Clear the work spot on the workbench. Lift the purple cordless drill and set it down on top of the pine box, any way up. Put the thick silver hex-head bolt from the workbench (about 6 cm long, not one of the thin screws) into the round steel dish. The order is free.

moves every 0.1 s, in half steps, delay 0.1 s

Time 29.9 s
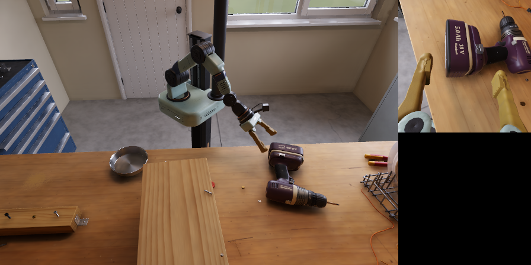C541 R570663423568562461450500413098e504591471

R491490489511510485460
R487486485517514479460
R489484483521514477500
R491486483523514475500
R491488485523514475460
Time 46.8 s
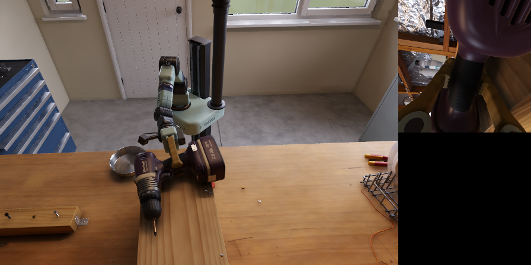C541 R486630360528511404504599512029e472600462

R500492506498500500500
hold
hold
hold
R500496506500500500516
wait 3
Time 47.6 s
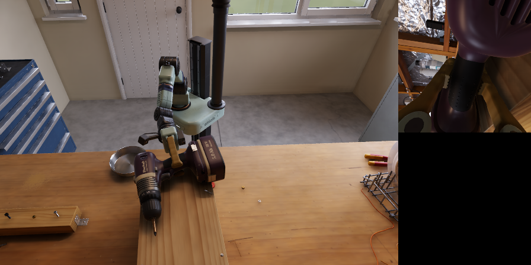C541 R486630360528510404504599512034e472600462

hold
hold
hold
R500500500502500502500
R500500502504500502500
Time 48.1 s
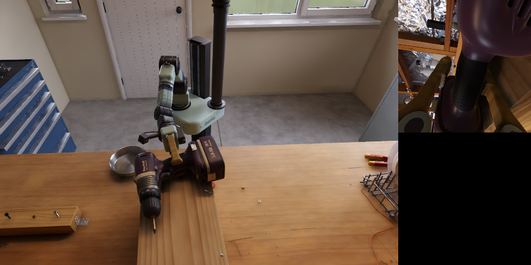C541 R486629360528511404504599512044e472600462

hold
hold
R498500504
R495502510
R493502518
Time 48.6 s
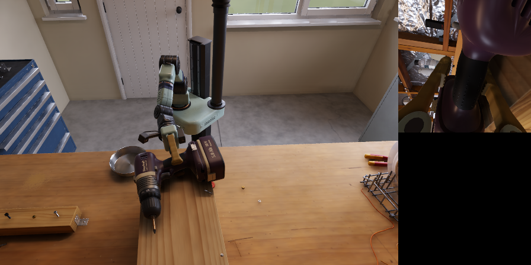C541 R486629361528512405503599514044e473599463

R491502525
R488502533
R487502543
R483502553
R480502561
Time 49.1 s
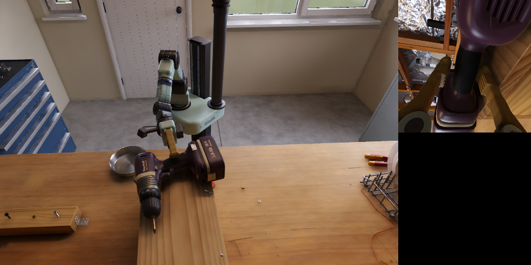C541 R483629369527512405503599513044e471594470

R478504569502500498500
R476508575506500496500
R474514573514500493500
R474522565525502487500
R477528557531506484500
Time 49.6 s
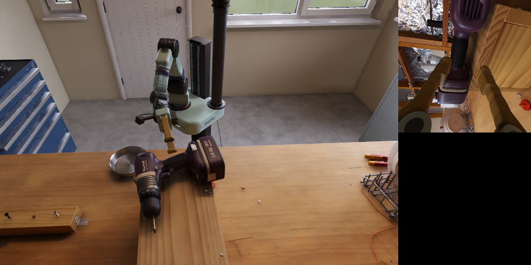C541 R478631386527516405506598518045e471589481

R479532549533508482500
R479536545533508480500
R482536541533508480500
R484536535535506482500
R488536531535506482500
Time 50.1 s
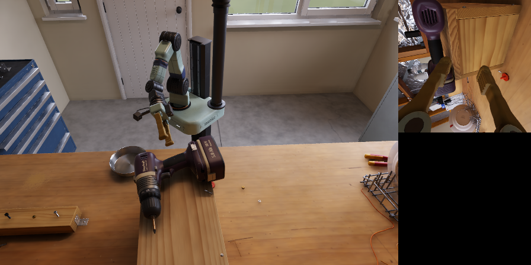C541 R472640400526537411524587544045e472587490

R490536529535506482500
R493536526535506482500
R493534522535504482500
R493534520535504482500
R495532518535504482500
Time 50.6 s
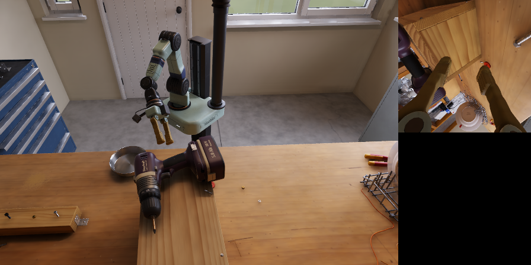C541 R470649407531558425540564566045e471587490

R499530516535504482500
R501526512533504482500
R501524510533504482500
R502522508535506484500
R504526506535506484500
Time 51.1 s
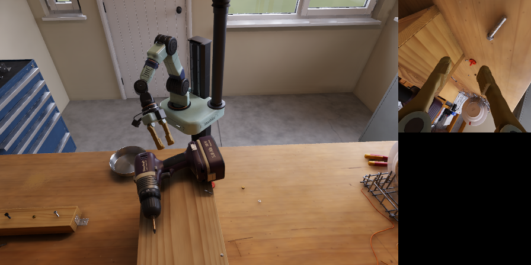C541 R470657411541574447552530580045e466590481

R506540504535506486500
R508554500533506488500
R512566497524504493500
R516566495514502497500
R510542499
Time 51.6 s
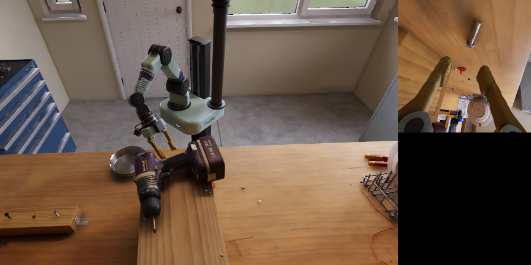C541 R472669411547581465557502582045e462595471

R504514500502502500500
hold
hold
R508518494498500500495
R517538487
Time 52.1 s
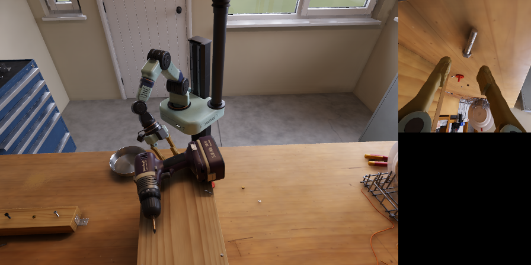C541 R473674411547582467558500582045e462597469

R517542485
R515534489
R510524495
R506516498500500500500
hold
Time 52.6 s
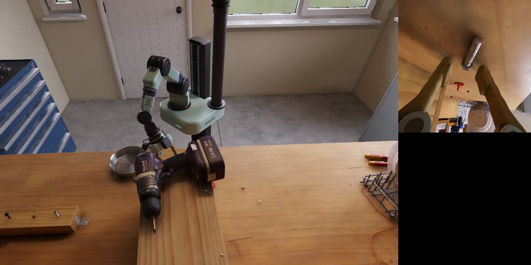C541 R477683408547582467557500582040e462601463

hold
hold
R500500500500500500460
hold
hold
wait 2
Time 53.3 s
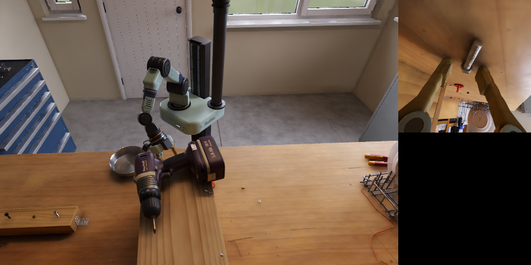C541 R477684408547582467557500582028e462601462

hold
hold
hold
R500486500
R498462500
R496444502
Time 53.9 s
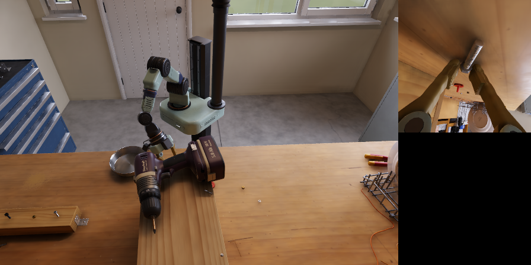C541 R477683408547582467557500582018e462601463

R496440504
R496454504
R498478502
hold
hold
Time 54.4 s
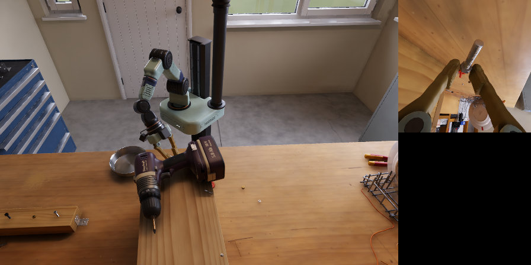C541 R476671408547582467557500582018e464596468

hold
R472486496500510500500
R444474493500520500500
R420468491500528500500
R406468493500534500500
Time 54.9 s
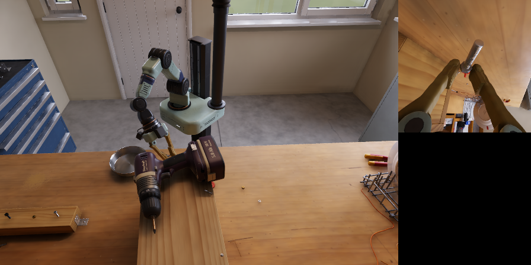C541 R471668408545582464563500578018e462596470

R402474494500536502500
R402484494500538502500
R406496495500538502500
R412508495500536502500
R424526494500530502500
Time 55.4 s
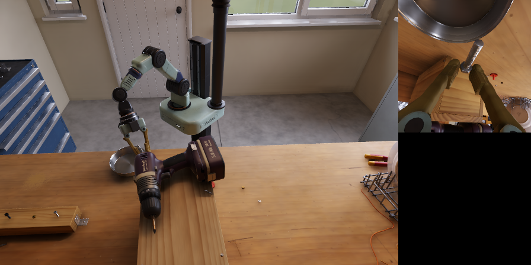C541 R446663406532581451584499554018e456596473

R440544495500524500500
R462554494500516502500
R482554495
R494548498500504502500
R498538500
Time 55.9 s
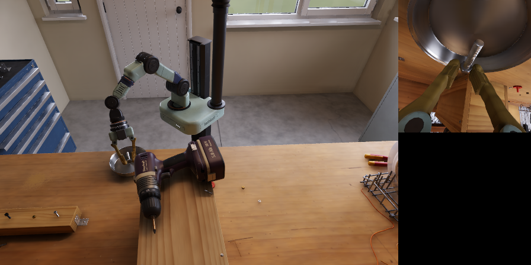C541 R433675405522582447592500538018e449602469

R500526502
R500516502
R500508500502500500500
R500504500
hold
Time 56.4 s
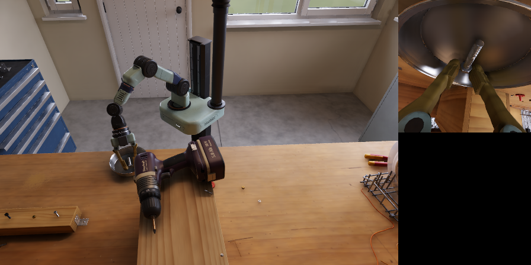C541 R433681405522582447593500537018e448604468

hold
R500500500500500500522
hold
hold
hold
hold
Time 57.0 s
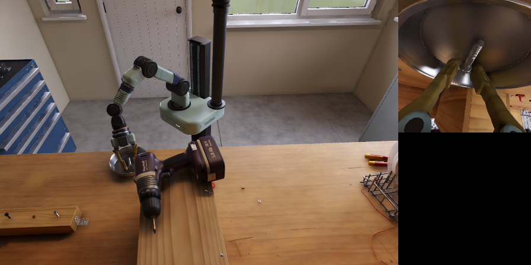C541 R433681405522582447593500537039e448604468

hold
R500494500
R498470502498500500500
R496442506
R491418516
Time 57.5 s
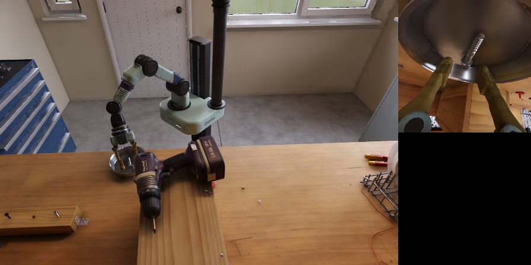C541 R432676405521582446593500537040e449603469

R491408523
R490416527
R490434527
R495462518502500500500
hold
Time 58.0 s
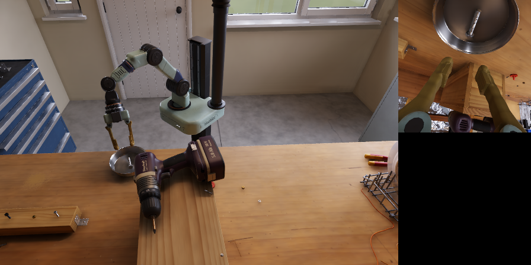C541 R430655412521582446593501537040e453595478

hold
hold
hold
hold
hold
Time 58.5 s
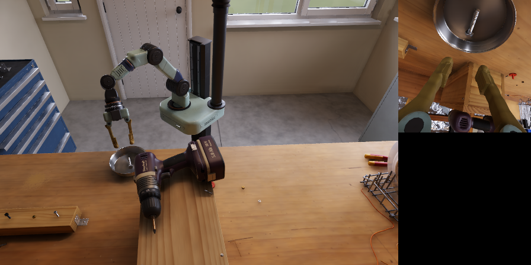C541 R430655412521582447593500537040e453595477

hold
hold
hold
hold
hold
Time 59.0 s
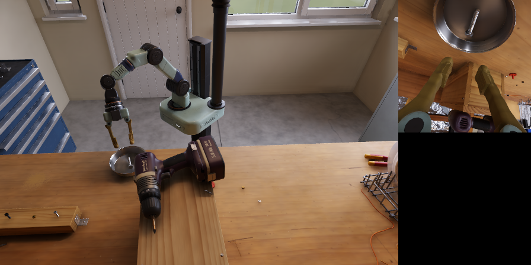C541 R430655412521582447593500537040e453595477

done
